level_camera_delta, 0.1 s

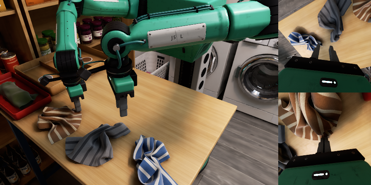R -250 527 638, 0 100 0, -45 0 89, 2. L -55 387 465, 0 100 0, -33 0 95, 32. Base. Camera 551, 0 58 81, 100 1 0

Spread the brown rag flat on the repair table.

R502500505500503500498 L496501502500503500500 B500500500
